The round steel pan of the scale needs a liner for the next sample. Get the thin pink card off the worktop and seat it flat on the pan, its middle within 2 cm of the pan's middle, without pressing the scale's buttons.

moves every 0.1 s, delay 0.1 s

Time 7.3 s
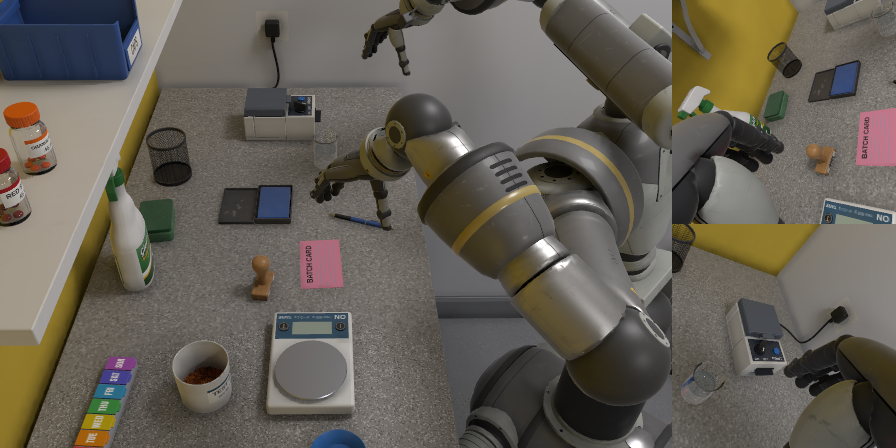C541 R527648540500600500429500571081t513490603i518589604m503589605r489590602l476588586e608623568 L509644425500600499570500429080t513510603i518411604m503411605r489410602l476412586e569631351

hold
R500501500
L500501500
R500501501e502498498 Le499496497
Re504495496 Le498493496
R500500499e505494495 L500501500e498491495
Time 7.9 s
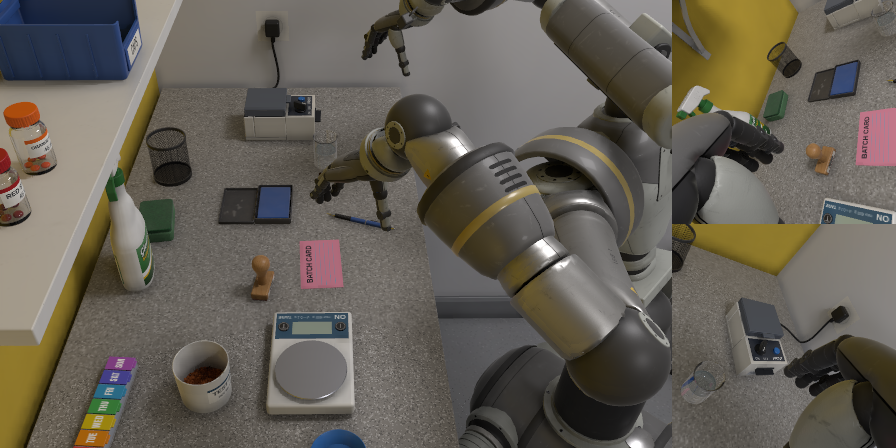C541 R526649540501600500429500571081t513490603i518589604m503589605r489590602l476588586e608622567 L509644425500600499570500429080t513510603i518411604m503411605r489410602l476412586e569631351

R500503500e505495495 Le497490495
Re506493494 Le497489494
Re506491493 Le498487493
Re506490492 Le498486493
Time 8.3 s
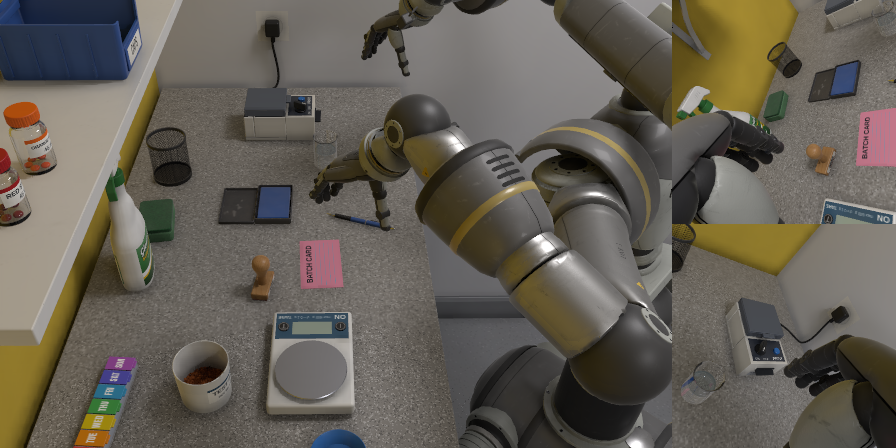C541 R526649540501600500429500571081t513490603i518589604m503589605r489590602l476588586e610619565 L509645425500600499570500429080t513510603i518411604m503411605r489410602l476412586e568627348

Re507490492 Le497485493
Re507489491 Le497484493
Re506489491 Le497484493
Re506489491 Le497484493
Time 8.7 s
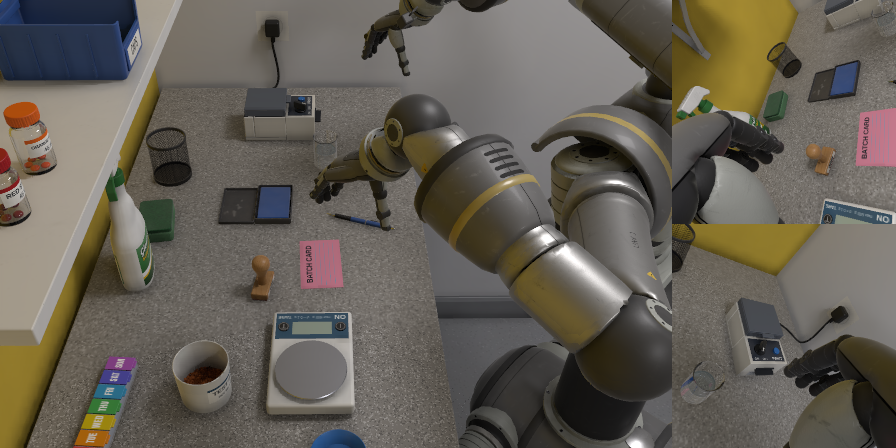C541 R526649540500600500429500571081t513490603i518589604m503589605r489590602l476588586e613614561 L509645425500600499570500429080t513510603i518411604m503411605r489410602l476412586e567620345

Re505488491 Le497483494
Re505488492 Le498482494
Re504489493 L500500500e498482495
R500500500e503489493 Le498482496
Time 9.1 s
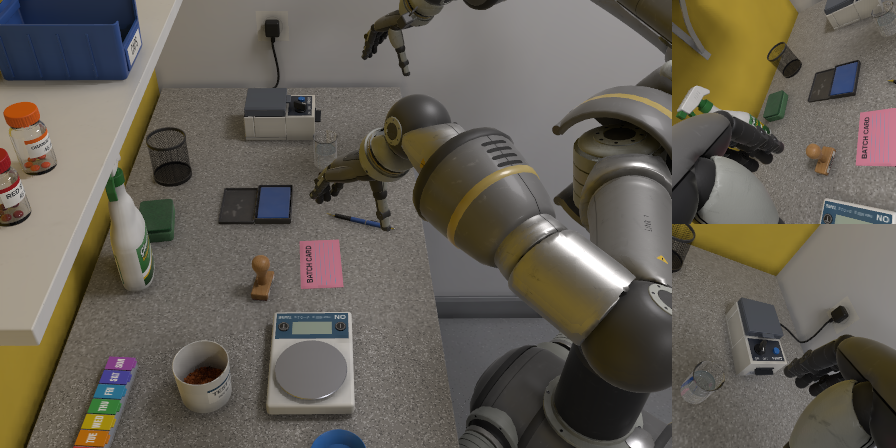C541 R527649540501600500429500571081t513490603i518589604m503589605r489590602l476588586e616609557 L509645425500600499570500429080t513510603i518411604m503411605r489410602l476412586e566612342

Re503488494 Le498482496
R500500500e503488494 Le498482497
R500499500e502489495 Le498481497
Re502489496 Le499480498
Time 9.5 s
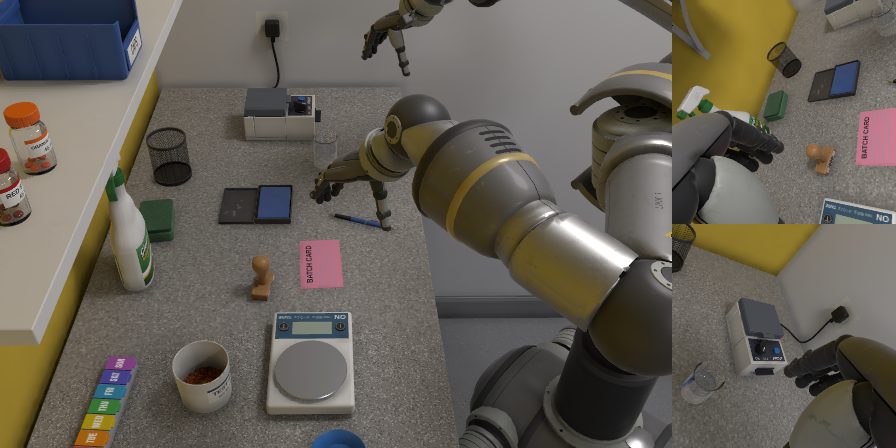C541 R527649540500600500429500571081t513490603i518589604m503589605r489590602l476588586e617604554 L509645425500600499570500429080t513510603i518411604m503411605r489410602l476412586e565604341

Re501490497 Le499482499
Re500492498 L500499500e499486499
Re500492498 Le499486499
Re500492499 Le498485500
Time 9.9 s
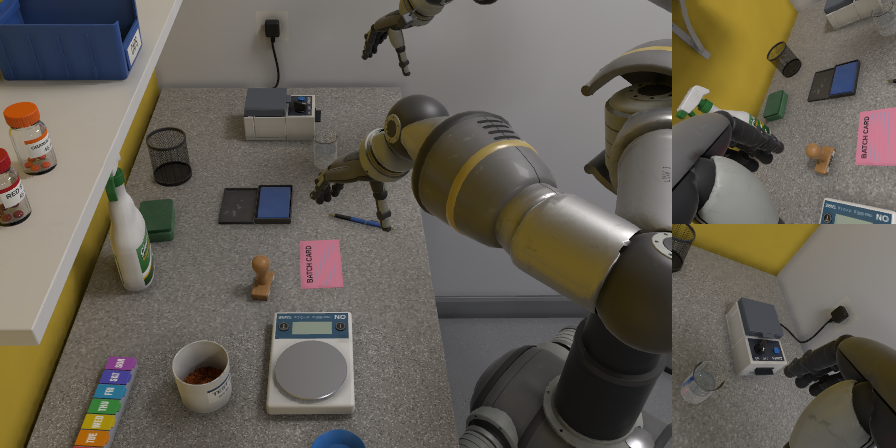C541 R527649540501600500429500571081t513490603i518589604m503589605r489590602l476588586e618600553 L509645425500600499570500429080t513510603i518411604m503411605r489410602l476412586e564597340

R500499500e500492499 Le498486500
Re499494500 Le499489500
Re500496500 Le499493500
R500499500 L500499500
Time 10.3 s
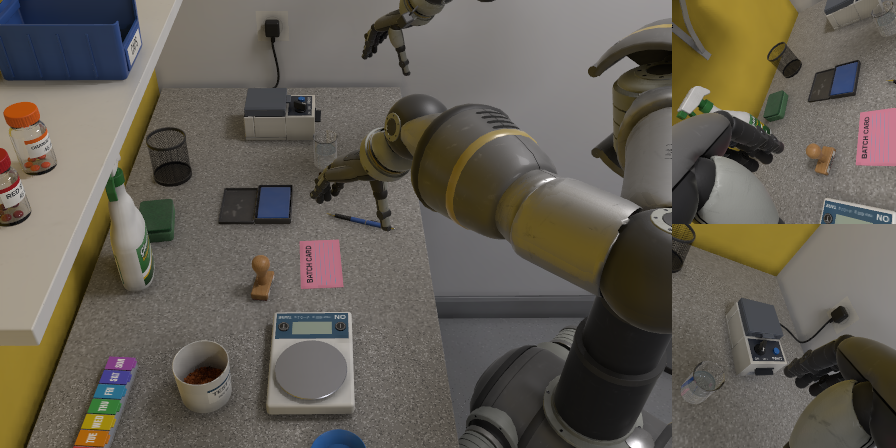C541 R527649540500600500429500571081t513490603i518589604m503589605r489590602l476588586e617596553 L509644425500600499570500429080t513510603i518411604m503411605r489410602l476412586e563591340

hold
hold
hold
hold
L496510511500495499500t500499501i500502501m500502500r500502500l500501501
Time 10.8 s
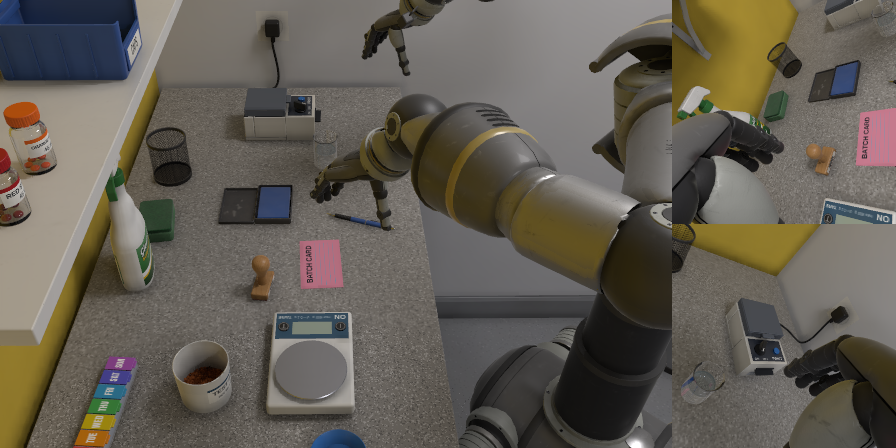C541 R527649540500600500429500571081t513490603i518589604m503589605r489590602l476588586e617596553 L509644425500600499570500429080t513510603i518411604m503411605r489410602l476412586e563590340

L491520523499490498500t500495501i500505501m500505500r500505500l500504502
L487527533499489498500t500492501i500508501m500508500r500508500l500506503
L486530537499489499500t500492501i500509500m500510500r500510500l500507504
L487534537499488499500t500494500i500504500m500505500r500505500
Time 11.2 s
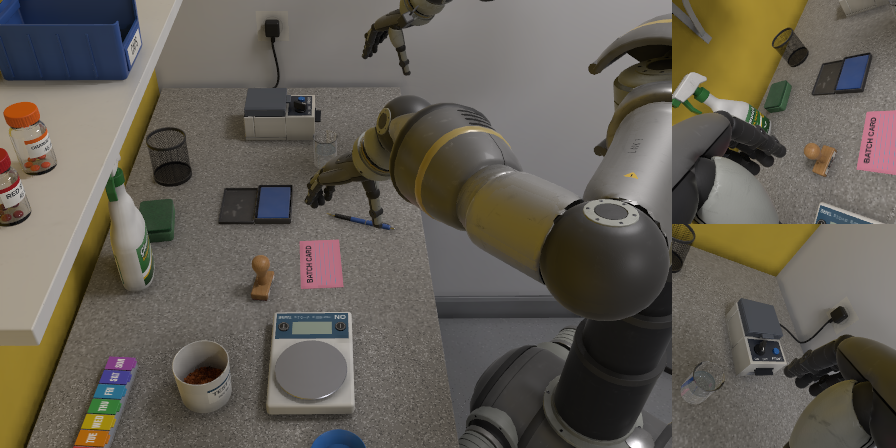C541 R527648540500600500429500571081t513490603i518589604m503589605r489590602l476588586e617596553 L506652434502600499578497437077t513506604i518417606m503415605r489415602l476416588e551594346

L486535536500488499500t500495500i500504500m500505500r500505500l500501501
L486536535500489498500t500499500i500501500m500501500r500503500l501502501
L487536535499489498500t500490501i500507500m500504500
L489537535499488499500t500498500i500501500m500501500l500501500e470522544
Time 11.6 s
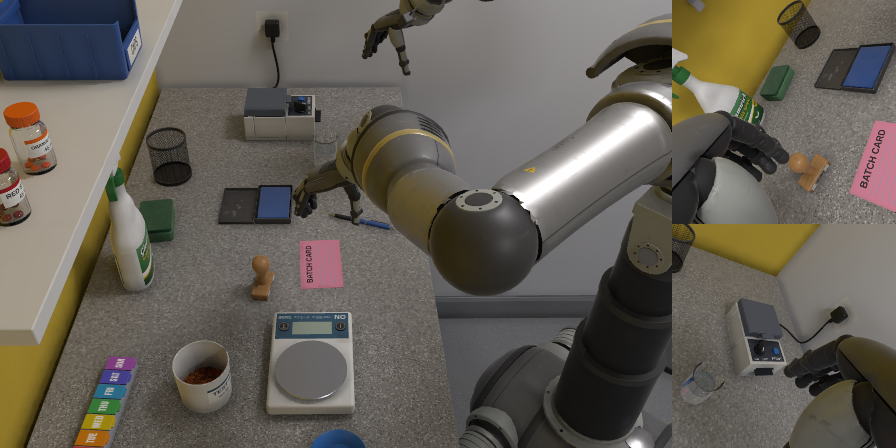C541 R527648540500600500429500571081t513490603i518589604m503589605r489590602l476588586e617596553 L500667450505600498588495452064t513499605i518423605m503422605r490423602l476421590e532604363

L489538533499488499500t500495500i500502500m500502500l500501500
L488539530500489499500t500503499i500498500
L489542526500489498500i500499500
L491540522499489498500
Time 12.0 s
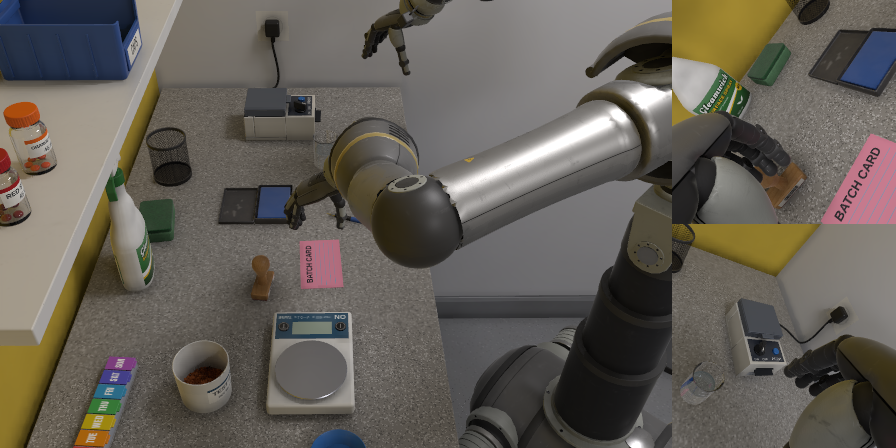C541 R527648540500600500429500571081t513490603i518589604m503589605r489590602l476588586e617596553 L495685464508600498595492469057t513494605i518425605m503424605r490423602l477425592e521614382

L493537518499489499500
L495534513499488499500
L497530508500488499500
L498524505500489499500
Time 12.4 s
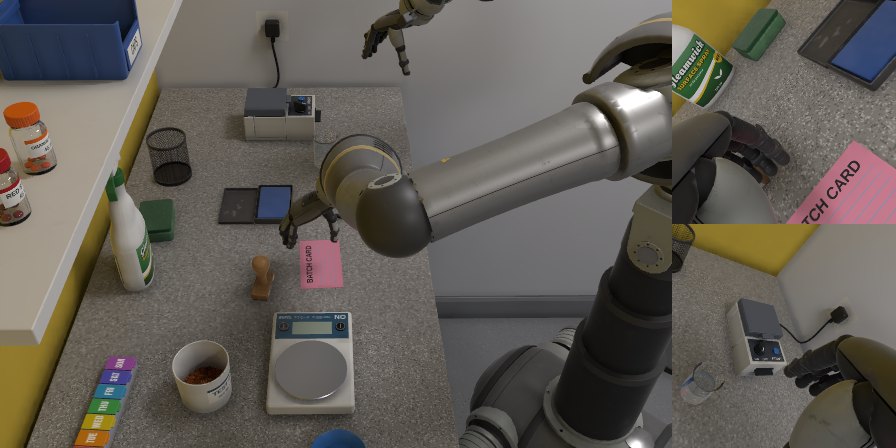C541 R527648540500600500429500571081t513490603i518589604m503589605r489590602l476588586e617596553 L492701472511599498598489486060t513497604i518424605m503425605r490423602l478425592e519624396

L499519503499490499500
L500511501499494499500
hold
hold
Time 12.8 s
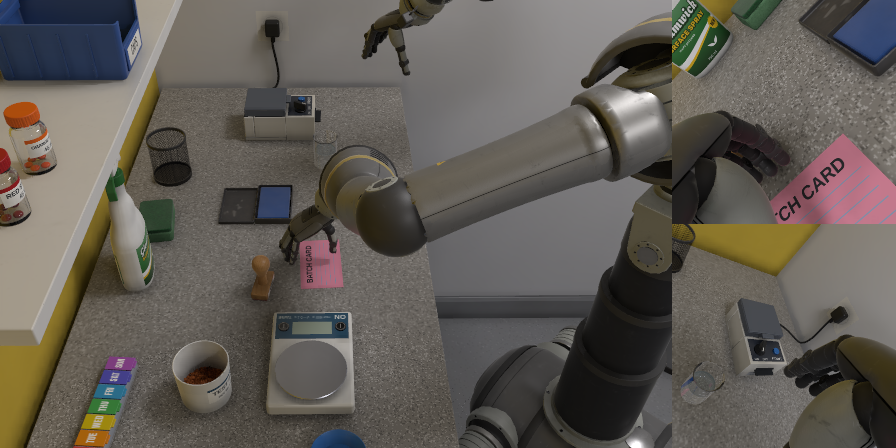C541 R527648540500600500429500571081t513490603i518589604m503589605r489590602l476588586e617596553 L492710474513599499599487500060t513497604i518424605m503425605r490423602l478425592e519630402

L502505500
L503510500
L502509500
L503505500
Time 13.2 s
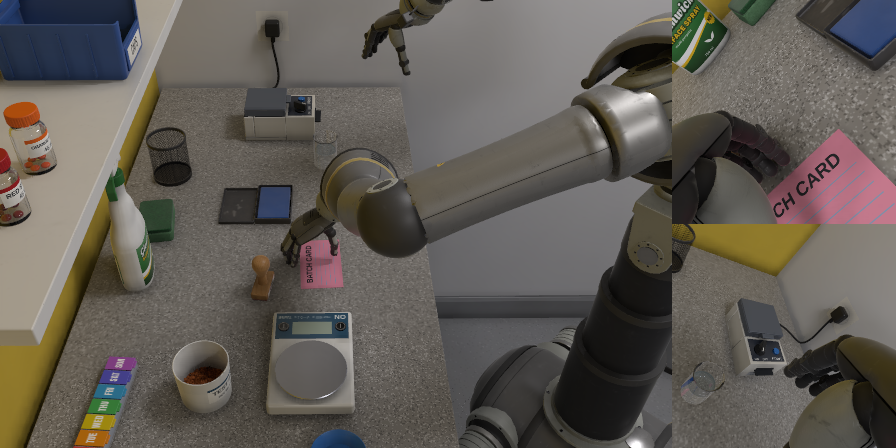C541 R527648540500600500429500571081t513490603i518589604m503589605r489590602l476588586e617596553 L492712474513599499599487500060t513497604i518424605m503425605r490423602l478425592e520631403

L514502499500499500500e500499500
L527502499
L536502499
L541501499
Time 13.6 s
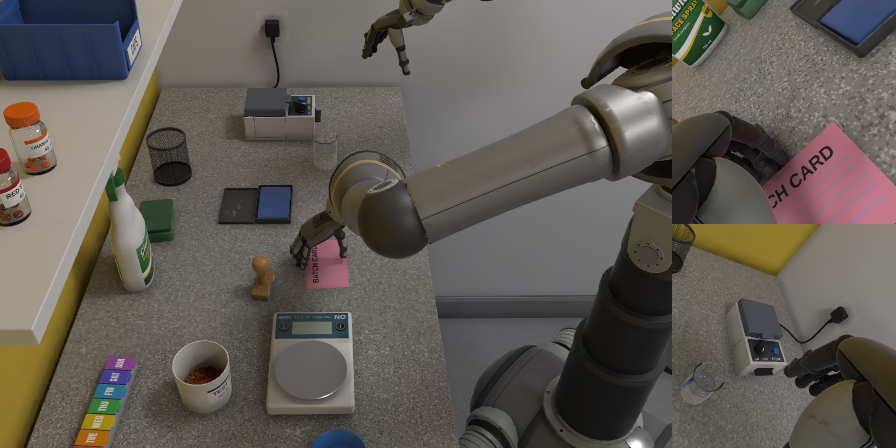C541 R527648540500600500429500571081t513490603i518589604m503589605r489590602l476588586e617595553 L498713474513599500599487501061t513497604i518423605m503424605r490423602l478425592e520631403

L543501500i500502500
L542501502
L542501501
L542501500e502507506
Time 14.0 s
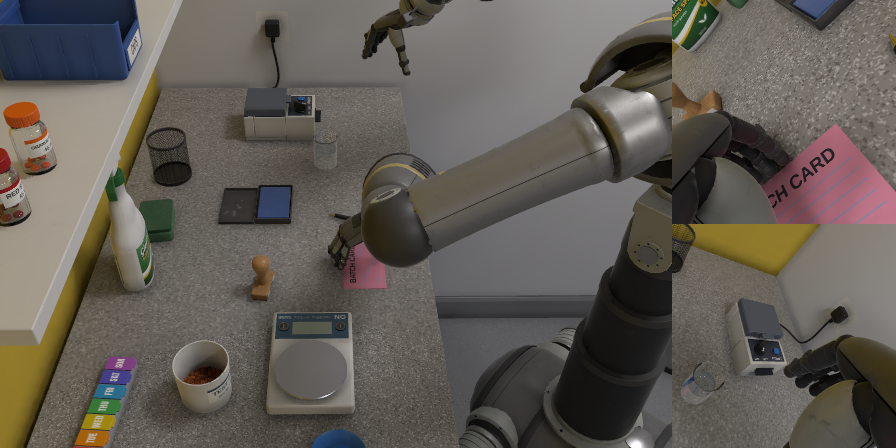C541 R527648540500600500429500571081t513490603i518589604m503589605r489590602l476588586e617596553 L516713474513599499599487501060t513497604i518425605m503424605r490423602l478425592e521634402

L539501500
L535501501i500499500
L531501501
L527501501
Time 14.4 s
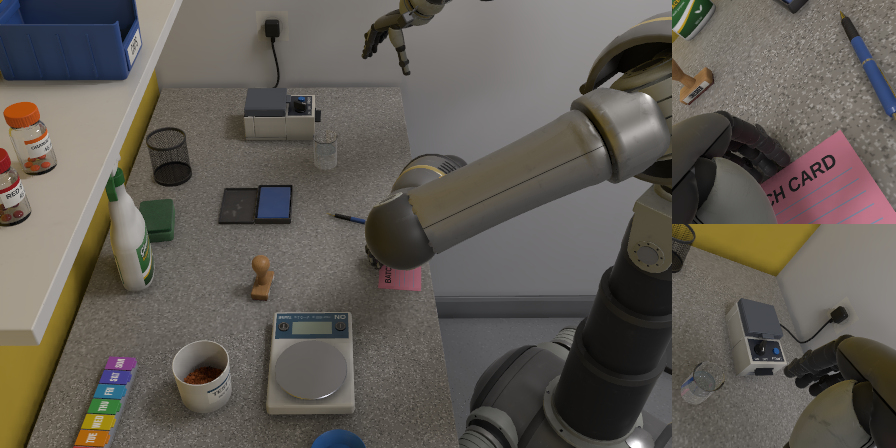C541 R527648540500600500429500571081t513490603i518589604m503589605r489590602l476588586e617595553 L532713474513599500599487501060t513497604i518425605m503424605r490423602l478425592e523638405

L521501501
L515500500500500500500
L509495500500501506500
L503489500500500512500
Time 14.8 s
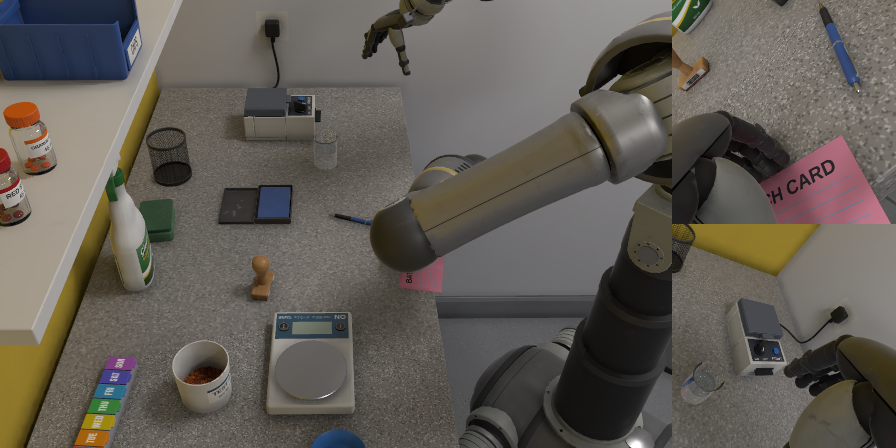C541 R527648540500600500429500571081t513490603i518589604m503589605r489590602l476588586e617595553 L542713474513599500599487501060t513497604i518424605m503424605r490423602l478425592e524642408

L500491501500500509500
hold
hold
hold
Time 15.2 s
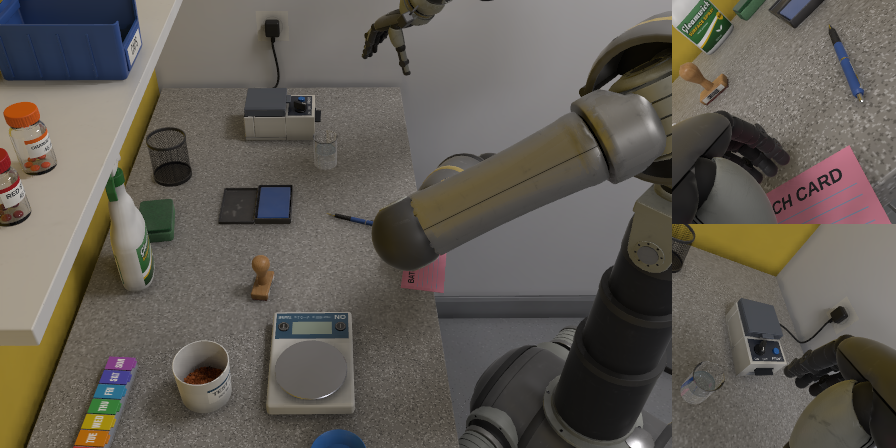C541 R527648540500600500429500571081t513490603i518589604m503589605r489590602l476588586e617595553 L542710474501600500600499500060t513497604i518424605m503425605r490423602l478425592e525643410

hold
Le505508494
Le513518487
Le517522484
Le519522485
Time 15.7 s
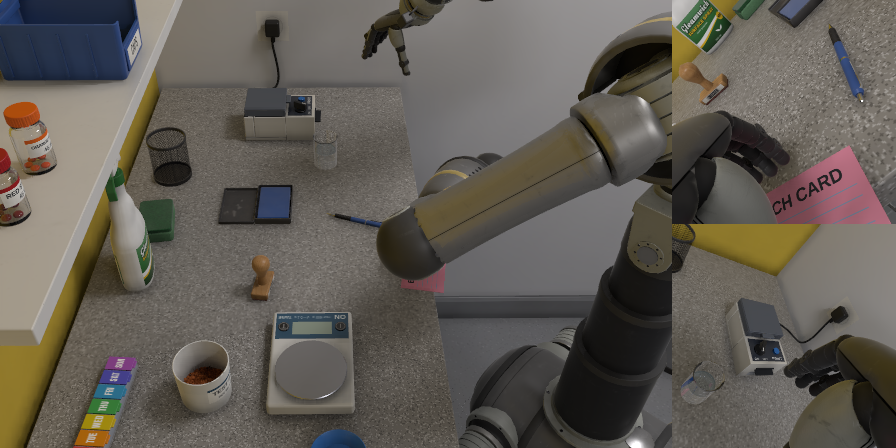C541 R527649540500600500429500571081t513490603i518589604m503589605r489590602l476588586e617596553 L542710475501600499600499500060t513497604i518424605m503425605r490423602l478425592e527647407

Le521522486
Le523522487
Le524522488
Le526522489
